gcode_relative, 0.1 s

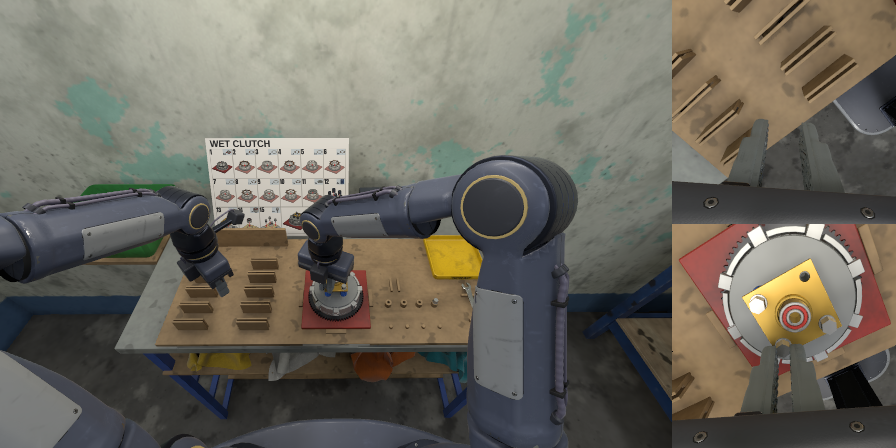R 440 16 113, 0 0 -100, -40 -91 0, 9. L 412 246 164, 0 0 -100, -71 -70 0, 24. Base. Camera 53 0 722, 70 -1 -72, -1 -100 0

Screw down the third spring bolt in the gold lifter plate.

T1 G91 G1 X1.5 Y0.9 Z0.0 A0.0 B0.0 C-13.0 S0.0
